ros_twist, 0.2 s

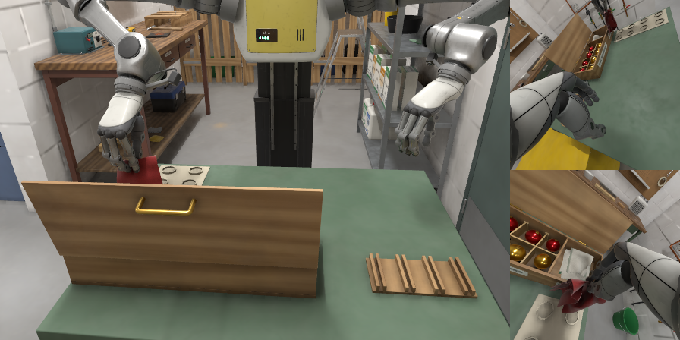R 705 -282 163, 0 0 -100, 98 -19 0, 0, tips 16 38 134, 26 52 135, 6 55 137, -12 51 132. L 567 326 163, 0 0 -100, -62 78 0, 50, tips 13 -18 134, 25 -84 135, 6 -84 135, -11 -84 131. Base. Camera 1416 73 539, -88 -12 -47, -11 99 -3

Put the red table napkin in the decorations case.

right_twist: {linear: {x: 0.058, y: -0.001, z: -0.012}, angular: {x: 0.00, y: 0.00, z: 0.00}}
right_gripper: {position: 0.000}
right_thumb: {thumb_x: 0.000, thumb_y: 0.000, thumb_z: 0.000}
right_index: {index_x: 0.000, index_y: 0.000, index_z: 0.000}
right_middle: {middle_x: 0.000, middle_y: 0.000, middle_z: 0.000}
right_ring: {ring_x: 0.000, ring_y: 0.000, ring_z: 0.000}
left_twist: {linear: {x: 0.000, y: 0.000, z: 0.000}, angular: {x: 0.00, y: 0.00, z: 0.00}}
left_gripper: {position: 0.050}
left_thumb: {thumb_x: 0.000, thumb_y: 0.000, thumb_z: 0.000}
left_index: {index_x: 0.000, index_y: 0.000, index_z: 0.000}
left_middle: {middle_x: 0.000, middle_y: 0.000, middle_z: 0.000}
left_ring: {ring_x: 0.000, ring_y: 0.000, ring_z: 0.000}
cmd_vel: {linear: {x: 0.000, y: 0.000}, angular: {z: 0.00}}
